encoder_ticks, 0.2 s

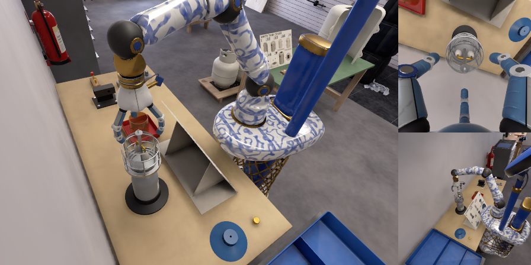R joints 17 32 43 77 -21 80 -64, 556 98 391, 0 0 -100, 0 100 0, 104, tips 0 -60 146, 52 30 147, -52 30 147. Torso joints 593. Base. Camera 616 558 839, -35 -61 -71, -91 40 10
2236,2409,2538,2919,1806,2957,1317,104,0,-60,146,52,30,147,-52,30,147,593,0,0,2048

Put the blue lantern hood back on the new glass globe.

2234,2408,2539,2909,1807,2967,1315,100,0,-56,146,49,29,147,-49,29,147,593,0,0,2048
